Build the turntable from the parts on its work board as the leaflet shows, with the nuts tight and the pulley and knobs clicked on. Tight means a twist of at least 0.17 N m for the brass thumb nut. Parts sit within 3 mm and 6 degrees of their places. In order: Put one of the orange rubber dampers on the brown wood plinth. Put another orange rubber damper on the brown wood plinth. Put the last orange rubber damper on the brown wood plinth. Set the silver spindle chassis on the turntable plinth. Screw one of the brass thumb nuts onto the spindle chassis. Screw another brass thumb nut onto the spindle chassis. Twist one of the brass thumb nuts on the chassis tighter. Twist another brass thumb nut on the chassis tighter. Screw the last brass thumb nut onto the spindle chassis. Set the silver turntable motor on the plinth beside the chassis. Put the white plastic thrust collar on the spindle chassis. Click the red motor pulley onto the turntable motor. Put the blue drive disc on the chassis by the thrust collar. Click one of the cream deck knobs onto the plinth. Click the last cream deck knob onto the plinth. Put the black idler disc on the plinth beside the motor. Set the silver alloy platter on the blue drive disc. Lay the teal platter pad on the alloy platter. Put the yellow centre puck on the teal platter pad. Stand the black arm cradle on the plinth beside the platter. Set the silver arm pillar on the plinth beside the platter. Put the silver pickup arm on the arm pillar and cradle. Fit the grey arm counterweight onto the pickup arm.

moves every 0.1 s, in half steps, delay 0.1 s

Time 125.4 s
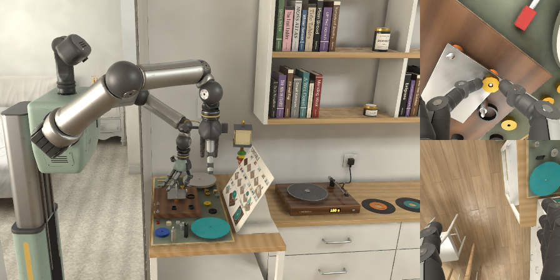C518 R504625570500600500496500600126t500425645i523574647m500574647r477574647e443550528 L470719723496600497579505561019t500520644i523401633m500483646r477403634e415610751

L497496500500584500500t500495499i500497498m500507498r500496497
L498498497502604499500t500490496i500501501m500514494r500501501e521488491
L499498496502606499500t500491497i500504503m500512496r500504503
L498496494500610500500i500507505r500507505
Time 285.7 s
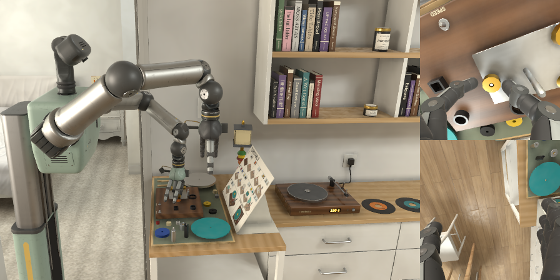C518 R504625570500600500496500600126t500425645i523574647m500574647r477574647e443549528 L468719698499600496531504595031t500525645i523398629m500476646r477398629e421616747

Lt500498500m500504499
L498504497498502501500t500490497i500501502m500515495r500504503
L498504497t500482494i500503503m500527489r500506505
Lt500476490i500506505m500533483r500506505
Li500506505m500526487r500506505
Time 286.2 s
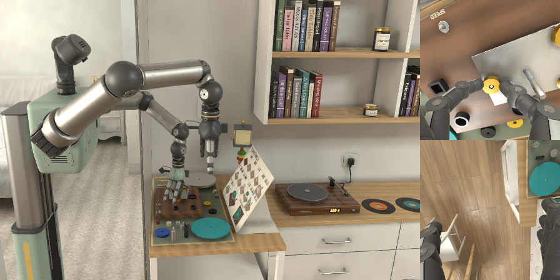C518 R504625570500600500496500600126t500425645i523574647m500574647r477574647e443550528 L467720698498600496532504595014t500519643i523398630m500487643r477401631e421616747

Lt500481492i500506505r500506505
Lt500481492i500506505m500523489r500507505
Li500507505r500507504
Lt500486494i500507504m500513494r500507504
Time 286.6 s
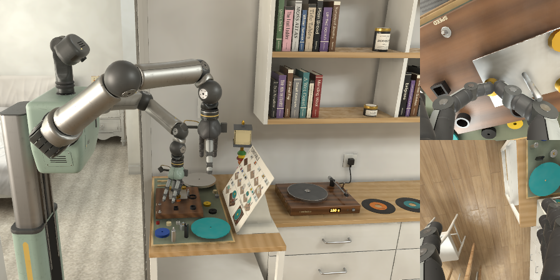C518 R504625570500600500496500600126t500425645i523574647m500574647r477574647e443550528 L466719698497600496532505595000t500512640i523405636m500500637r477408637e421616747

Li500506504m500513494r500507504
Li500507504r500507504
Lt500485495i500506503m500514494
Lt500491498i500500499m500506499r500498499
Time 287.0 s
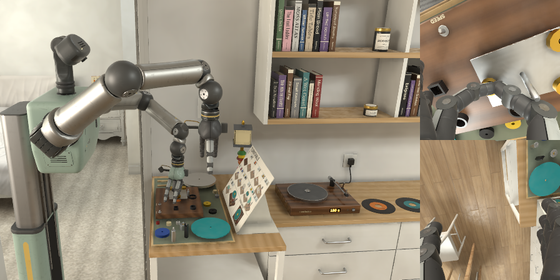C518 R504625570500600500496500600126t500425645i523574647m500574647r477574647e443550528 L466719699498600497532504595000t500511640i523413641m500501637r477416642e421616747

Lt500504502i500488492m500489506r500487492
Lt500512504i500484489m500477508r500483489
Lt500514504i500485489m500477508r500485489
Lt500516504m500476508r500490492
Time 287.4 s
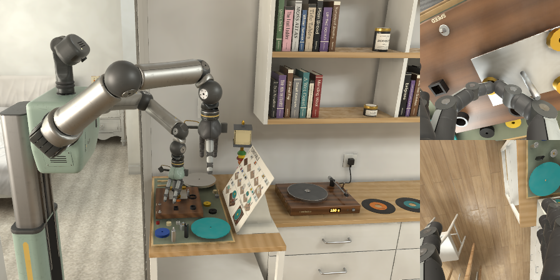C518 R504625570500600500496500600126t500425645i523574647m500574647r477574647e443550528 L466719698498600496532504595000t500513641i523407636m500498639r477408637e421615747

Lt500515504m500475508
Li500497498m500471510
Lt500501500m500468511
Lt500497499m500464511
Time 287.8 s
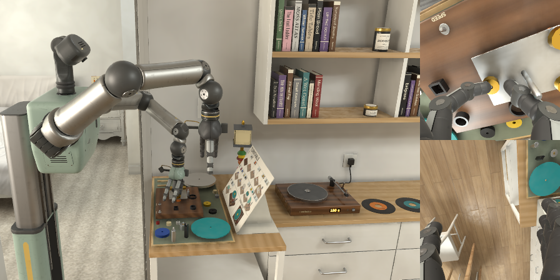C518 R504625570500600500496500600126t500425645i523574647m500574647r477574647e443550528 L467719698498600496532504595017t500529646i523398629m500494638r477398630e421616747

Lm500461511
Lm500457511
Lt500498500m500454510
L501510489m500453509
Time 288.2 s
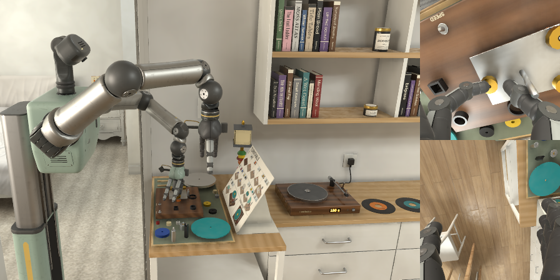C518 R504625570500600500496500600126t500425645i523574647m500574647r477574647e443550528 L467719699498600496532504595017t500526645i523397629m500491639r477398630e421615747

L500504487m500452508
L500498487m500451508
L500496487m500454505
L501490494502506499500m500504500
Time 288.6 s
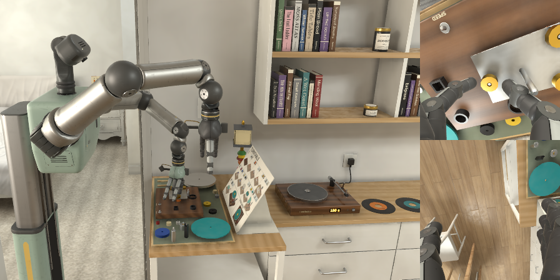C518 R504625570500600500497500600126t500425645i523574647m500574647r477574647e443550528 L467718698498600495532505595048t500525645i523397629m500460649r477398629e421615747

L499488498503534498500m500526498
L497492502505558496500m500529498
L498496501503546498500m500518498
hold
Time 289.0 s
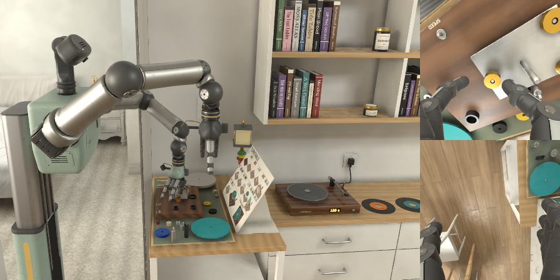C518 R504625570500600500497500600126t500425645i523574647m500574647r477574647e443549527 L467717697499600498553503585039t500525645i523397629m500468648r477398629e422615747

hold
hold
hold
L499498498
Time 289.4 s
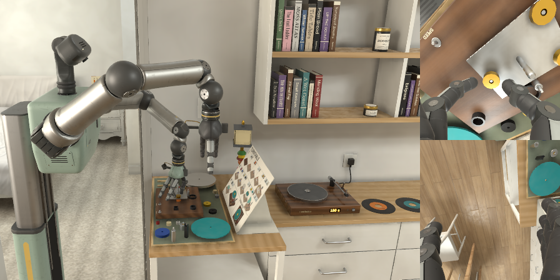C518 R504625570500600500496500600126t500425645i523574647m500574647r477574647e443549528 L468717698499600498559502581031t500525645i523397629m500476647r477398629e422614747

hold
L499504498
L500512500
L500514500
L499510498e509498495
hold
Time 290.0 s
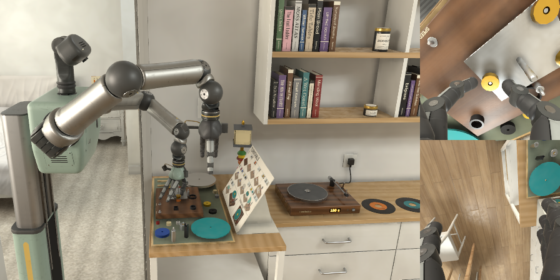C518 R504625570500600500496500600126t500425645i523574647m500574647r477574647e443549528 L468719698499600498559502581031t500525645i523397629m500476647r477398629e422615746

hold
hold
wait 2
L496502498500502500500t500499500m500502500
Lt500497499i500501501m500506498
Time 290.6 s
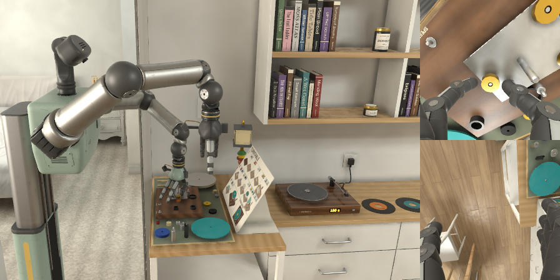C518 R504625570500600500496500600126t500425645i523574647m500574647r477574647e443550528 L468719698499600498559502581031t500525645i523397629m500476647r477398629e423615746

Lt500491497i500503503m500515495r500504504
Lt500484495i500506505m500523491r500506505
Lt500501501i500500499m500498502r500499499
Lt500501501i500498498m500498502r500497498
